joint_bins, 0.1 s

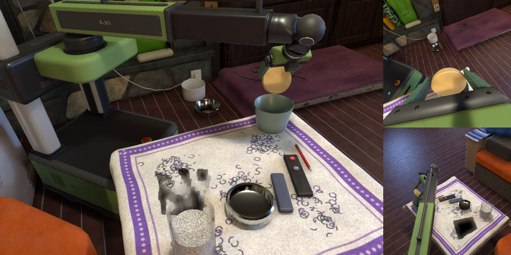R joints -2 251 38 -110 66, 727 169 225, -36 56 -74, 84 55 0, 95. Torso joints 326. Camera 885 -734 649, -40 71 -59, 89 44 -7

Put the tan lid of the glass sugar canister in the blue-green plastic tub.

128 128 128 128 128 197 120
